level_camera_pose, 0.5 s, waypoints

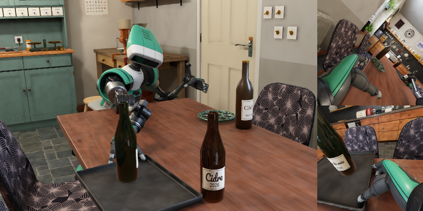R -124 471 1077, 24 70 -67, -94 -2 -35, 71, tips 19 -11 124, 13 108 122, 6 43 74, -10 40 66, -21 39 59. L 203 397 1958, -38 13 -91, -92 3 39, 96, tips 15 12 123, 21 -106 124, 4 -106 125, -13 -107 122, -28 -104 102. Camera 1238, -1 25 97, 100 3 0
R469618519524570433406498465071t500500500i500500500m500500500r500500500l500500500 L551599740462513409408503539096t500500500i500500500m500500500r500500500l500500500

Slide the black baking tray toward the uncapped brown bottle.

R471619517529569434409497458071t489498499i508499501l500500499 L551599739462513409408503539096
